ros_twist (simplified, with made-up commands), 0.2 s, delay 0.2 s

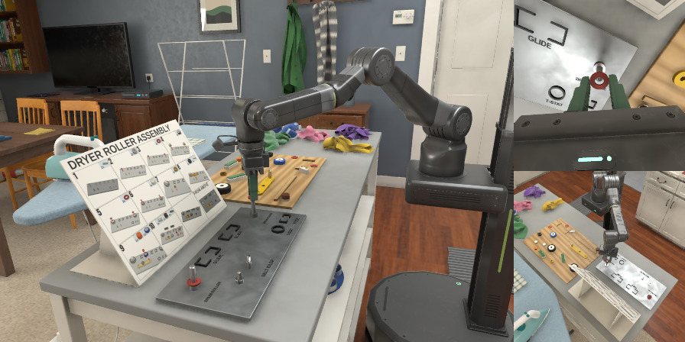R 561 540 80, 0 0 -100, 50 -87 0, 27. Base. Camera 180 1441 484, 36 -88 -33, -93 -36 -4

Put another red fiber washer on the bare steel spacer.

twist: {linear: {x: 0.001, y: 0.000, z: -0.023}, angular: {x: 0.00, y: 0.00, z: 0.00}}
gripper: {position: 0.000}
cmd_vel: {linear: {x: 0.000, y: 0.000}, angular: {z: 0.00}}
